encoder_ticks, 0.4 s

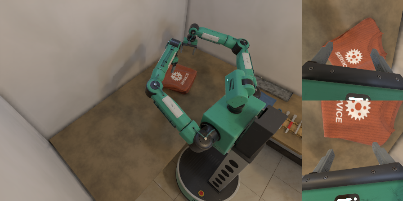R joints 110 47 -95 78 -76 95 -96, 680 -335 259, 8 10 -99, 78 62 12, 92. L joints 108 2 -86 69 96 -103 -34, 635 -66 285, 13 9 -99, 98 -18 12, 91. Torso joints 530. Base. Camera -111 734 1242, 48 -39 -78, -66 -75 -3
3298,2579,968,2936,1178,3133,953,92,3280,2076,1071,2828,3140,881,1661,91,530,0,0,2048

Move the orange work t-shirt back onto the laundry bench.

3283,2558,966,2899,1176,3102,1110,84,3265,2070,1060,2809,3111,894,1542,83,530,0,0,2048
